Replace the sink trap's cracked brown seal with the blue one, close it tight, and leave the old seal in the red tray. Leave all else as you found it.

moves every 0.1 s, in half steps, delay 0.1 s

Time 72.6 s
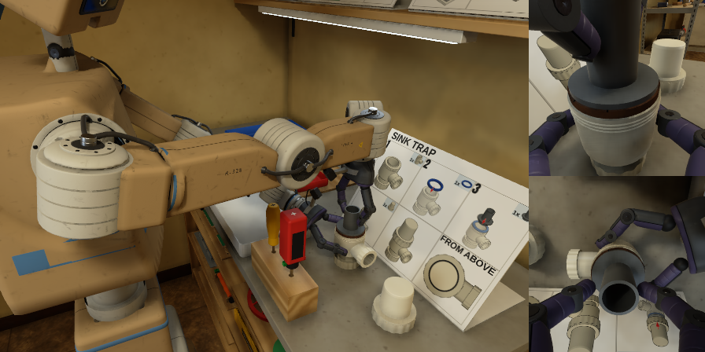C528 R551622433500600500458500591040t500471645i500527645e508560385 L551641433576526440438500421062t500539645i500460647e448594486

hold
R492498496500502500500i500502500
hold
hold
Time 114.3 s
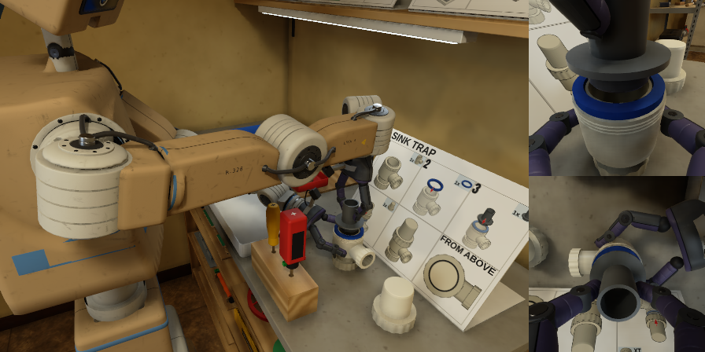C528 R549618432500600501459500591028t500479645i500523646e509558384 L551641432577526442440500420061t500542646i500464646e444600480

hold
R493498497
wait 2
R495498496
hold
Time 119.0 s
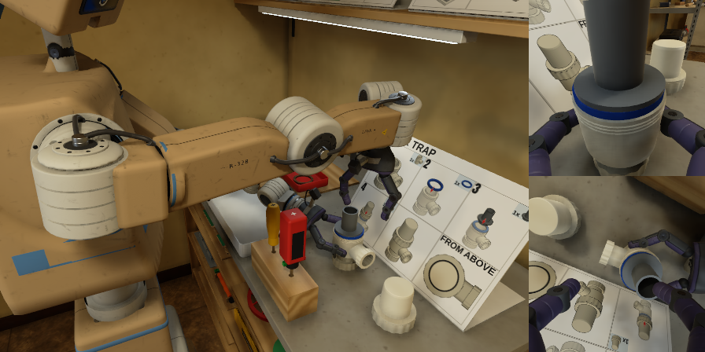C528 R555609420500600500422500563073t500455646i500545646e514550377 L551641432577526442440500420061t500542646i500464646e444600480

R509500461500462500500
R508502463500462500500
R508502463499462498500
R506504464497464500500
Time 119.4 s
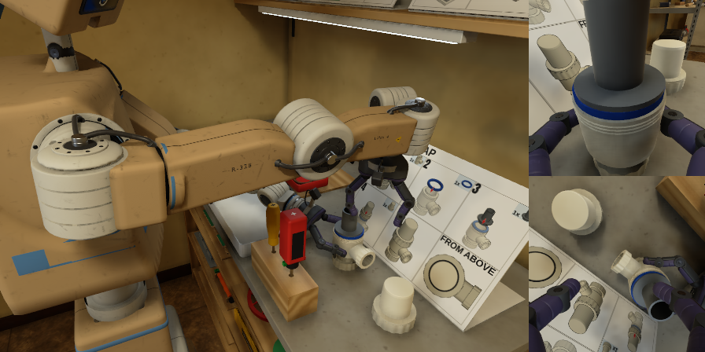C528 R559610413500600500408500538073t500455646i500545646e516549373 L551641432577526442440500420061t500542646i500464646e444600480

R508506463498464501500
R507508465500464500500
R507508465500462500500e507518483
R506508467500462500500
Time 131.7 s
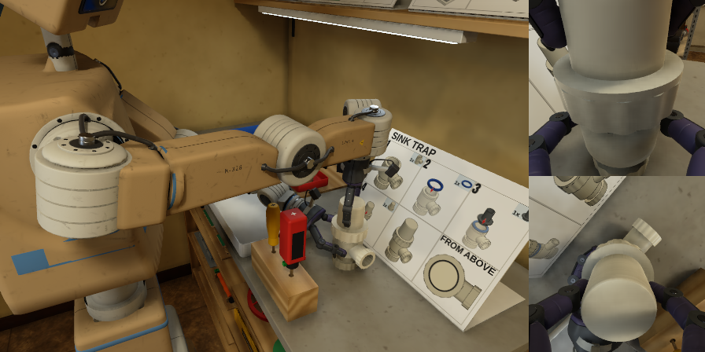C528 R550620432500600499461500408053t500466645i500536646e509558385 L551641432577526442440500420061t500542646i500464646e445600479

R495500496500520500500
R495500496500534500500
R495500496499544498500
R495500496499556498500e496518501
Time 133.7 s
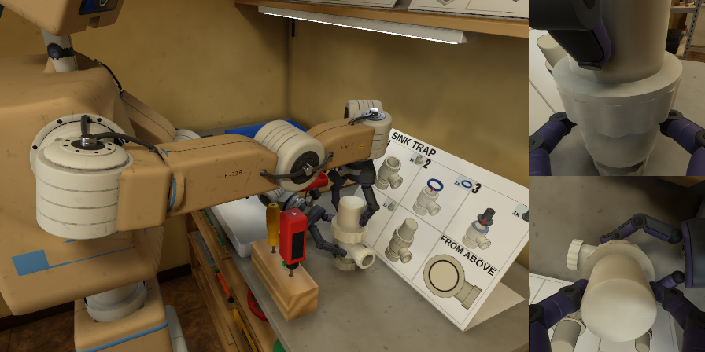C528 R550620432499600500440500580053t500467645i500536646e508560385 L551641432577526441439500420061t500542646i500463646e445600479

R495500496
hold
R494500495500502500500
R494500495500514500500
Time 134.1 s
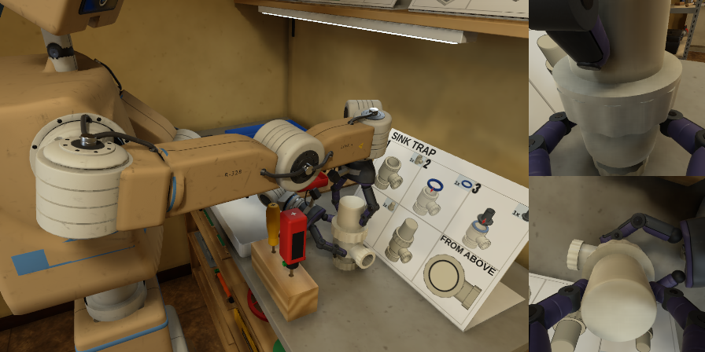C528 R550620432500600500440500580053t500467645i500536646e508560385 L551641432577526441439500420061t500542646i500463646e445600479

R495500493499530498500
R494500495499550498500e498506501
R494500495499568498500e500500500
R494502495500582500500e500504500
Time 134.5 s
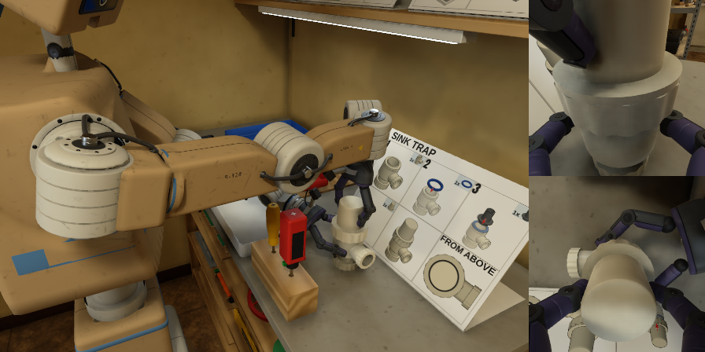C528 R550621432500600500469500595053t500467645i500536646e508561385 L551641432577526442439500420061t500542646i500463646e445600479

R495502493500590500500e502500499
R494502495500592500500e500502500
R494502495499596498500e500498500
R494502495497594500500e498502501
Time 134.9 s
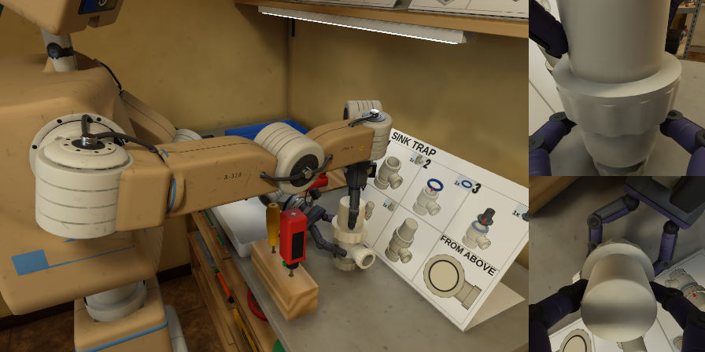C528 R550621432501600500534500594053t500466645i500536646e508561384 L551641432577526441439500420061t500541646i500463646e445600479

R494502495500594500500e502498499
R492502496500594500500e500502500
R494502495500594500500e500502500
R492502496500596500500e500500500
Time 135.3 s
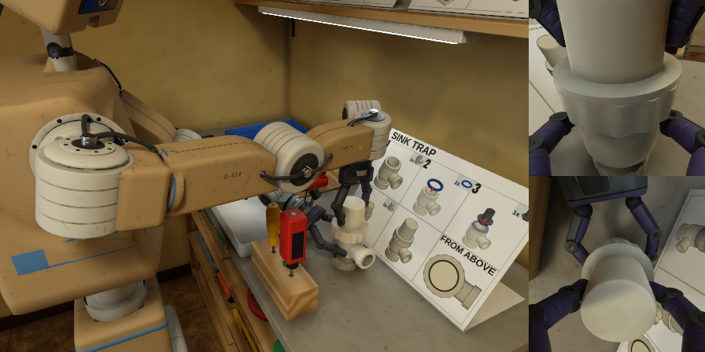C528 R549621432500600500585500552053t500466645i500535646e508561385 L551641432577526441439500420061t500541646i500463646e445600479

R494502495500596500500e499508498
R494502495500596500500e492528503
R493502497500594500500
R493502497500596500500
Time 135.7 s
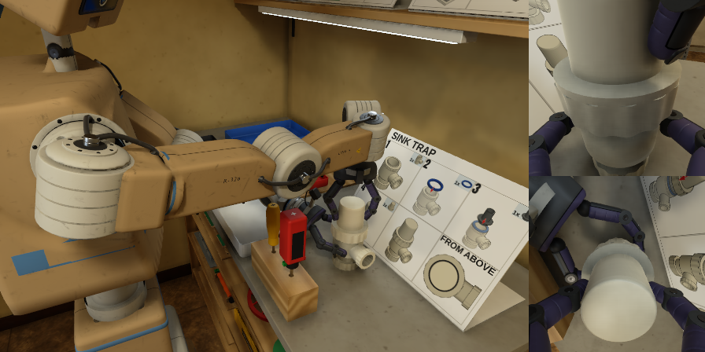C528 R549621432500600500599500487053t500466645i500535646e507566385 L551641432577526442439500420061t500542646i500463646e445600480

R492502496500596500500
R495502496499596498500
R495502496499594498500
R495502496500596500500
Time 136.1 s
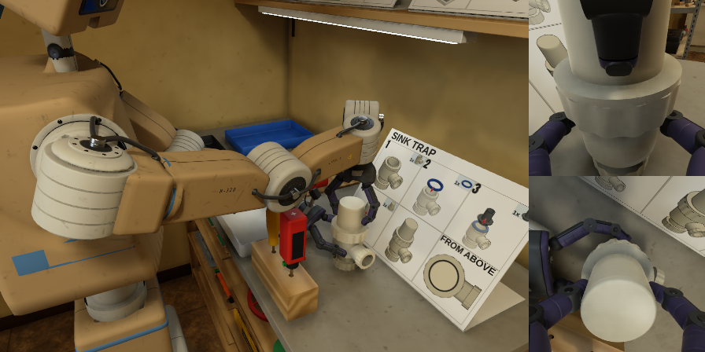C528 R549621432500600499568499427053t500466645i500535646e503572387 L551641432577526442439500420061t500542646i500464646e445600480

R496502498500594500500
R496502498499594498500
R495502496499594498500
R497502495500594500500
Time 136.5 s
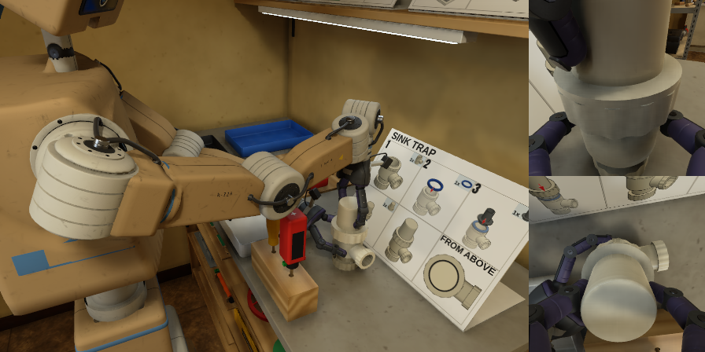C528 R549621432500600499508499400053t500466645i500535646e501576387 L551641432577526442439500420061t500542646i500464646e445600480

R497502495500594500500
R498502497499582498500
R498502497499566498500
R498502497500548500500e497490507
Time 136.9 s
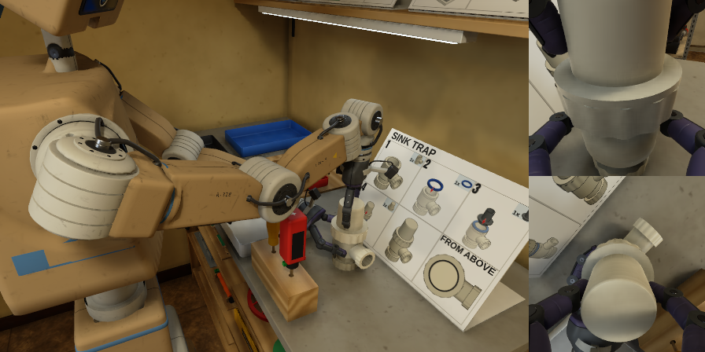C528 R549621433500600499451499413053t500466645i500535646e500577387 L551641432577526442439500420061t500542646i500464646e445600480

R497502495500534500500
R497502495499518498500
hold
hold
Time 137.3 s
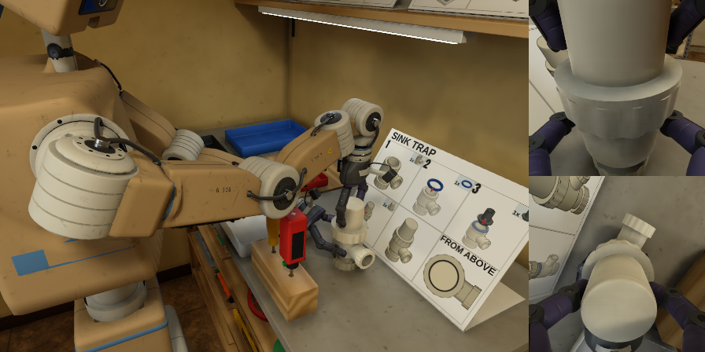C528 R549621432500600499439500421053t500466645i500536646e500576388 L551641432577526442439500420061t500542646i500464646e445600480

Rt500516496i500475494
Rt500499500i500499500
Rt500498500i500502500
Rt500497500i500504500
Rt500493500i500507500
Rt500493500
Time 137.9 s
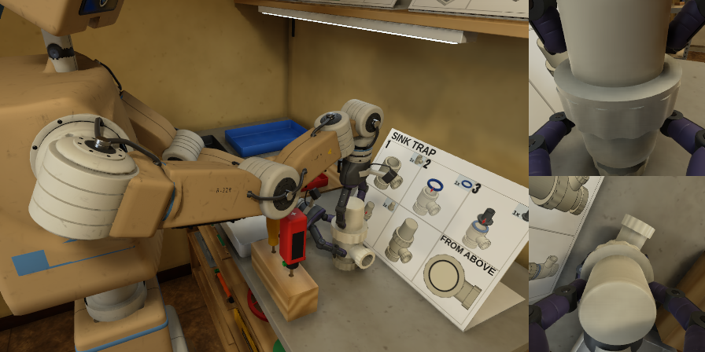C528 R550622432500600499439499421062t500461645i500540646e500577388 L551641432577526442440500420061t500542646i500464646e444600480

Ri500503500
Rt500498500
hold
Rt500501500
R495496496
R495494496
R497492495500494500500
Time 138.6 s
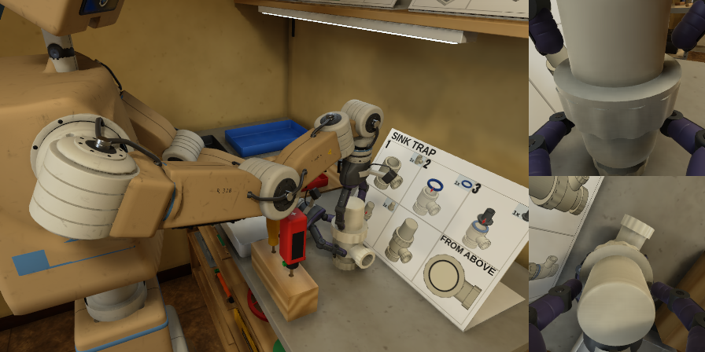C528 R549622432500600499439499421069t500457646i500543646e500577388 L551641432577526442440500420061t500542646i500464646e444600480

R497494495500480500500e503486505
R498496497500458500500
R496496498500434500500
R496496498500416500500
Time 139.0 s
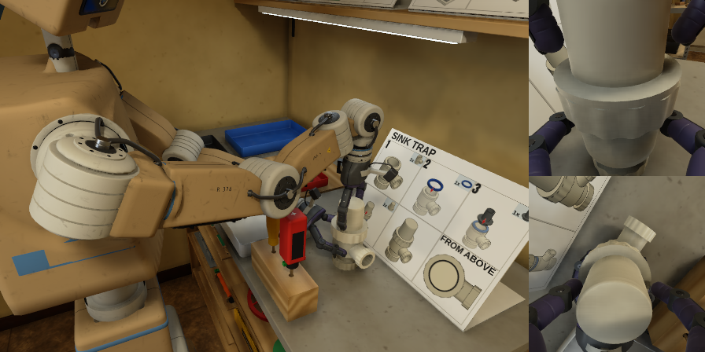C528 R550621432500600499457499410069t500457646i500543646e500577388 L551641432577526442439500420061t500542646i500464646e444600480

R496498498500404500500
R498498497500398500500
R496498498501394502500
R496496498501394502500
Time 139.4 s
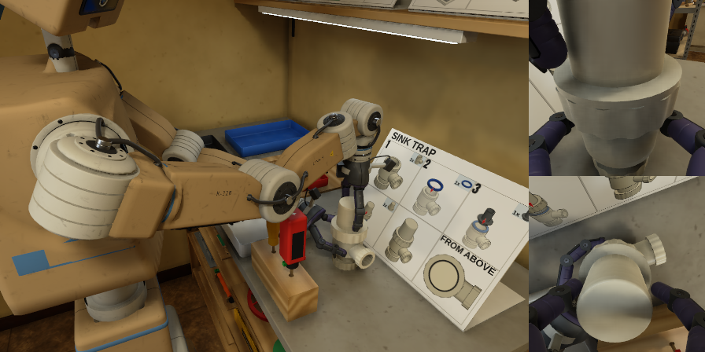C528 R550621432501600499526499404069t500457646i500543646e500578387 L551641432577526442439500420061t500542646i500464646e444600480

R496496498500394500500
R496496498500396500500e513476498
R496498498501392502500
R496496498501392502500
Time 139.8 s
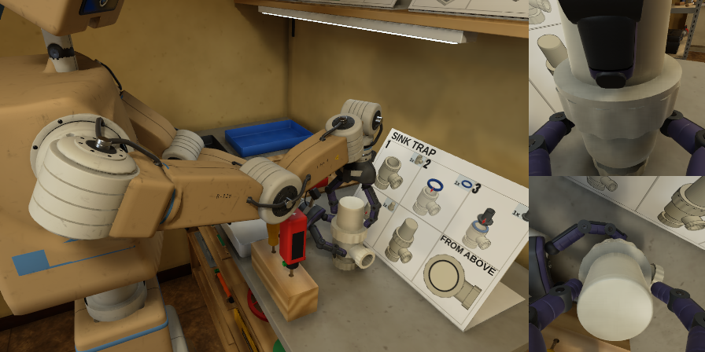C528 R549621432501600499586499449069t500457646i500543646e502575387 L551641432577526442440500420061t500542646i500464646e445600480

R497496495498394501500
R496496498498396501500
R496498498501396502500
R496496498501394502500e525450490
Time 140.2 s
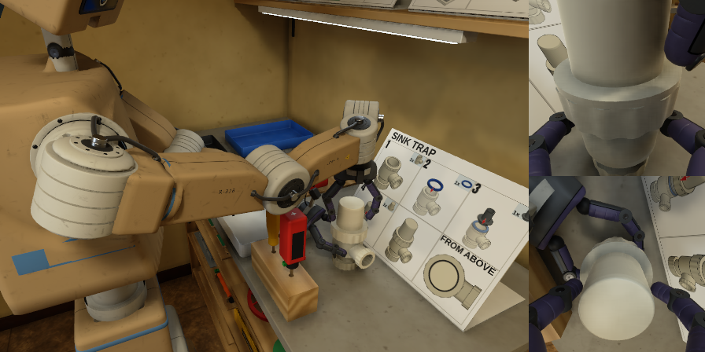C528 R550621432501600499597499524069t500457646i500543646e504570386 L551641432577526442440500420061t500542646i500464646e445600480

R497496495501394502500e527436490
R494496495500396503500
R494496495500394503500
R495496496500394500500
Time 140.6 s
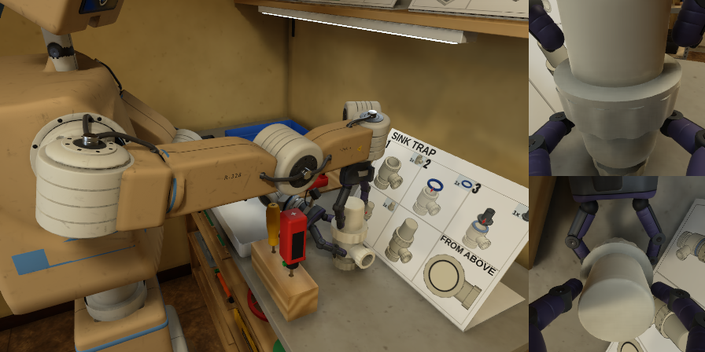C528 R550621432500600499552501586069t500457646i500543646e508560385 L551641432577526442440500420061t500542646i500464646e445600480

R493496497500394500500e502492499
R493496497500394500500
R492496496501394502500
R494496495501394502500
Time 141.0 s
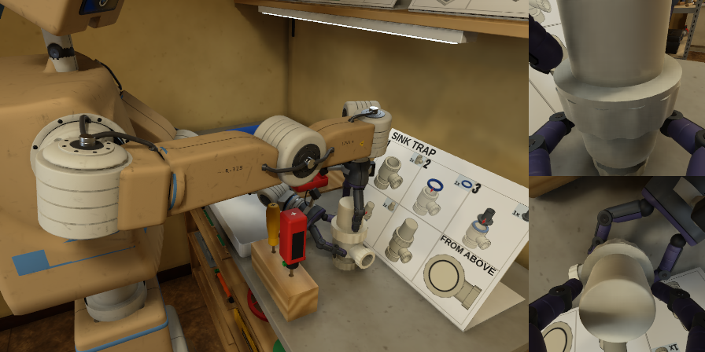C528 R550621432500600499477501597069t500457646i500543646e509557385 L551641432577526442439500420061t500542646i500464646e444600480

R494496495500394500500e500502500
R495496496500392500500e498506501
R495498496500392500500
R495496496500394500500e498508501
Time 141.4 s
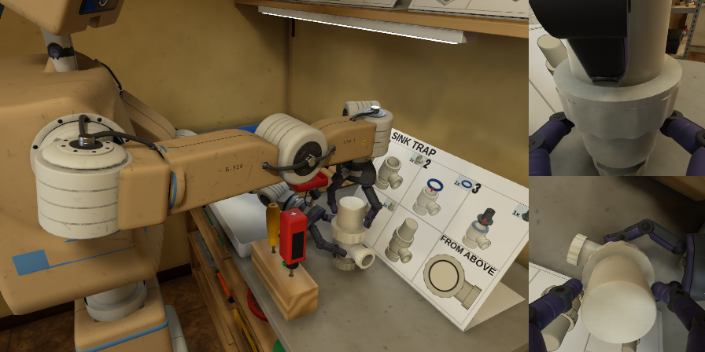C528 R550621432500600500415500553069t500457646i500543646e509557384 L551641432577526442440500420061t500542646i500464646e445600479

R495496496500394500500
R493496497500396500500
R495496496499394498500e500498503
R495498496500394500500e498510501
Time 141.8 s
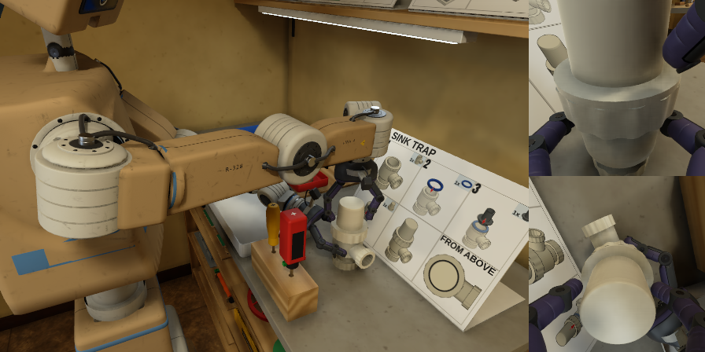C528 R550621432500600499402500479069t500457646i500543646e509557384 L551641432577526442440500420061t500542646i500464646e444600480

R493498497500396500500
R495496496500402500500
R495496496500412500500
R495496496500430500500
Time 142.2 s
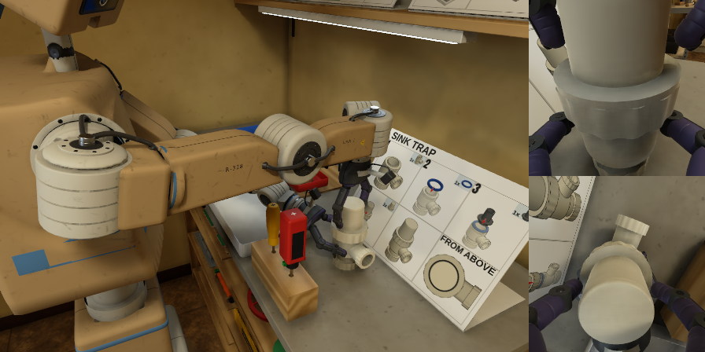C528 R550621432500600499442499418069t500457646i500543646e509557385 L551641432577526442440500420061t500542646i500464646e444600480

R495498496500452500500
R495498496500472500500
R495496496500488500500
R493496497
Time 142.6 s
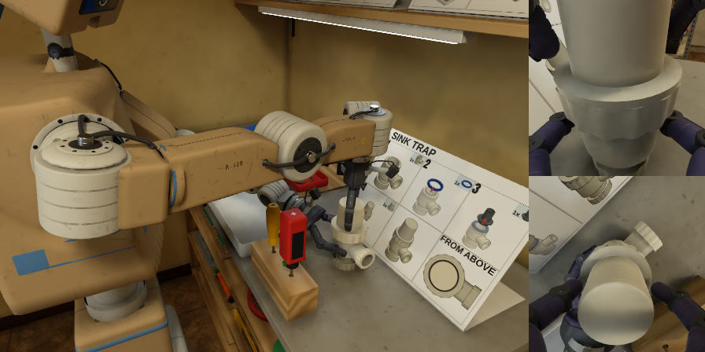C528 R550621432500600499470499404069t500457646i500543646e509556385 L551641432577526442440500420061t500542646i500464646e444600480

hold
hold
Rt500505500i500495500
hold
R493496497t500505500i500495500
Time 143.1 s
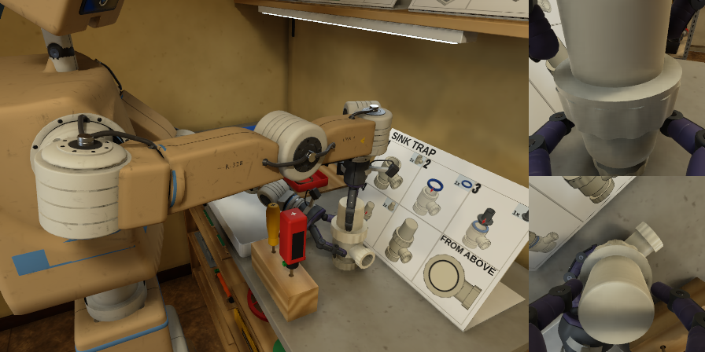C528 R550621432500600499471499404065t500459646i500541646e509556385 L551641432577526442440500420061t500542646i500464646e444600480

Rt500505500i500495500
Rt500505500i500495500
Rt500499500i500495500
Rt500505500i500491499
Rt500518497i500474494
Rt500530491i500460485
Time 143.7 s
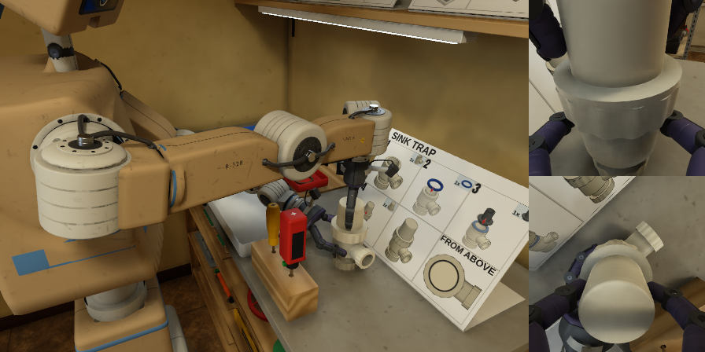C528 R550621432500600499471499404054t500464646i500535646e509556385 L551641432577526442440500420061t500542646i500464646e444600480

Rt500532489i500456482
Rt500533488i500455481
Rt500532489
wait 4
R495496496500502500500
R495496496500508500500
R492496496502520499500
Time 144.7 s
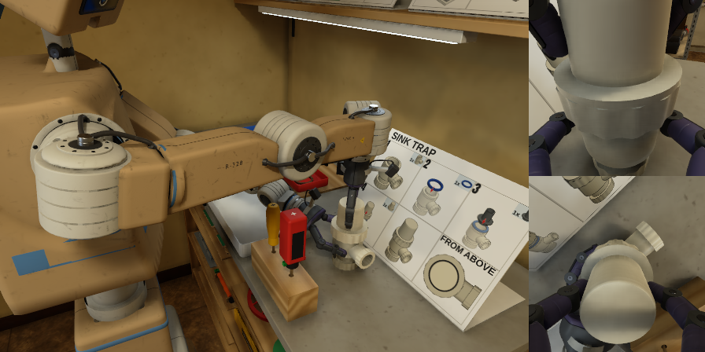C528 R550621432500600499468499405053t500466646i500535646e509556385 L551641432577526442440500420061t500542646i500464646e444600480

R492496496502538499500
R495496496500556500500
R495496496500572500500
R494496495500586500500e498516501
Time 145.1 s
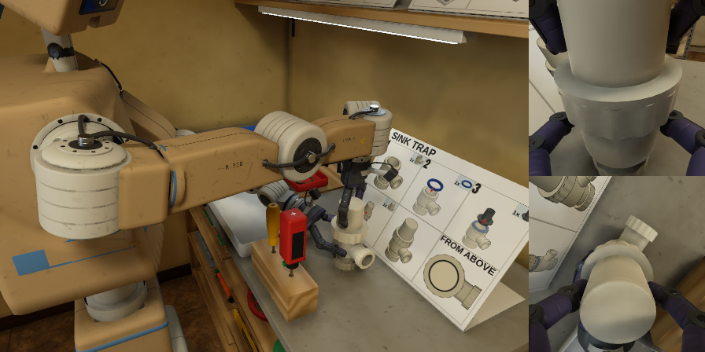C528 R550621432500600499435499424053t500466646i500535646e509556385 L551641432577526442439500420061t500542646i500464646e444600480

R495496496499598498500
R493496497499604498500
R493496497502604499500
R493496497502604499500
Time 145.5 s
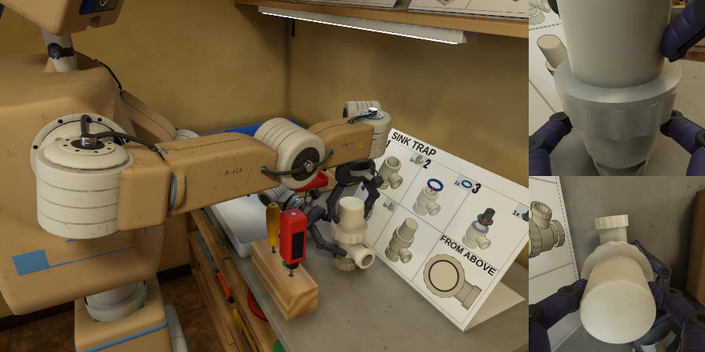C528 R550621432500600499401500486053t500466646i500535646e508560385 L551641432577526442439500420061t500542646i500464646e444600480

R495496496502606499500e500504500
R495496496499606498500
R495496496499606498500e500498500
R493496497499606498500e499500498
